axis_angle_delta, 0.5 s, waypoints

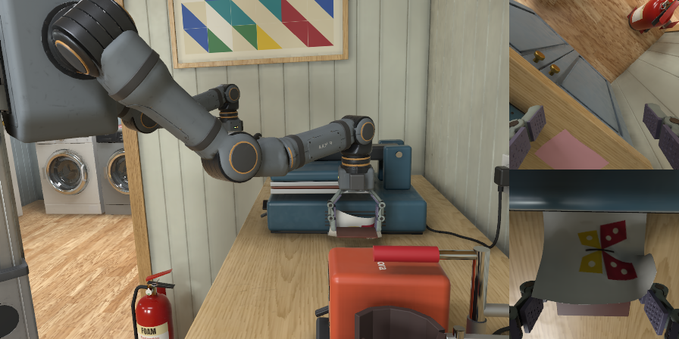R 608 -265 51, 1 1 -100, 70 -71 0, 89. L 640 307 130, 0 0 -100, 0 100 0, 106. Camera -133 -893 400, 57 79 -21, 80 -59 -5

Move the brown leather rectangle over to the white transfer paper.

right position: -3.9 -4.0 0.1; rotation: -0.51 0.57 0.65 0.7; gripper: 8.0
left position: 0.0 0.0 0.0; rotation: 0.10 -0.98 0.16 0.1
